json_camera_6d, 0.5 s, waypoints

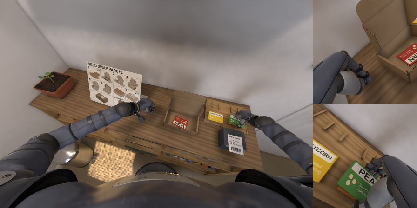R 551 118 756, 3 56 83, 33 -79 52, 68, tips 15 5 124, 21 87 125, 4 87 126, -13 87 121, -27 83 110. L -29 44 708, 29 46 84, -60 77 -22, 0, tips 12 -50 121, 21 -47 124, 5 -53 125, -13 -50 121, -28 -53 109. Base. Head 0 56. Camera 1548, 0 -56 -83
{"right": {"position": [0.551, 0.118, 0.756], "rotation": [-0.945, -0.256, 0.203, 0.326, -0.788, 0.522], "gripper": 0.068, "thumb": [0.015, 0.005, 0.124], "index": [0.021, 0.087, 0.125], "middle": [0.004, 0.087, 0.126], "ring": [-0.013, 0.087, 0.121], "little": [-0.027, 0.083, 0.110]}, "left": {"position": [-0.029, 0.044, 0.708], "rotation": [0.742, 0.441, -0.505, -0.603, 0.768, -0.215], "gripper": 0.000, "thumb": [0.012, -0.050, 0.121], "index": [0.021, -0.047, 0.124], "middle": [0.005, -0.053, 0.125], "ring": [-0.013, -0.050, 0.121], "little": [-0.028, -0.053, 0.109]}, "base": [0.000, 0.000, 0.000], "head": [0.001, 0.976]}

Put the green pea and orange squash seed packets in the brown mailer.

{"right": {"position": [0.537, 0.098, 0.719], "rotation": [-0.953, -0.236, 0.189, 0.301, -0.794, 0.528], "gripper": 0.053, "thumb": [0.015, 0.017, 0.124], "index": [0.021, 0.080, 0.125], "middle": [0.004, 0.083, 0.125], "ring": [-0.013, 0.085, 0.121], "little": [-0.027, 0.083, 0.109]}, "left": {"position": [-0.029, 0.044, 0.708], "rotation": [0.742, 0.441, -0.505, -0.603, 0.768, -0.215], "gripper": 0.000, "thumb": [0.021, -0.079, 0.102], "index": [0.019, -0.028, 0.114], "middle": [0.005, -0.041, 0.119], "ring": [-0.013, -0.051, 0.122], "little": [-0.028, -0.054, 0.109]}, "base": [0.000, 0.000, 0.000], "head": [0.002, 0.976]}
